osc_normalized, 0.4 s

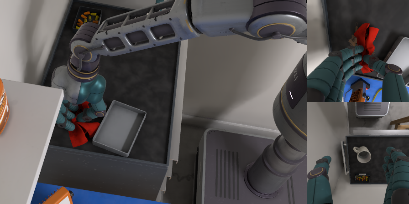R 655 -230 192, 0 0 -100, 0 100 0, 202, tips 0 -119 232, 37 116 235, 0 116 235, -37 116 235. L 909 259 30, 17 1 -99, -98 -8 -17, 1, tips 0 34 227, 37 8 229, 0 4 230, -37 8 229. Camera 715 918 1079, -5 -59 -81, -98 -11 14

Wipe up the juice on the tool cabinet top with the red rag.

[0.004, 0.007, -0.001, 0.000, 0.000, 0.002, -1.00, 0.000, 0.000, 0.000, 0.000, 0.000, 0.000, 0.000, 0.000, 0.000, 0.000, 0.000, 0.000, 0.026, -0.334, -0.002, 0.000, 0.000, 0.002, 1.00, 0.000, 0.000, 0.000, 0.000, 0.000, 0.000, 0.000, 0.000, 0.000, 0.000, 0.000, 0.000]
